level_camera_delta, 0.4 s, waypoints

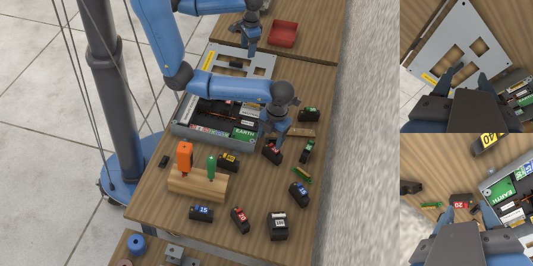R 240 998 785, 0 100 0, -74 0 67, 62. L 198 979 1243, 0 100 0, 33 0 -95, 60. Base. Camera 1102, 0 78 63, 100 0 0

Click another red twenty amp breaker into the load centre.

R518505494499513499500 L500500500 B500500500
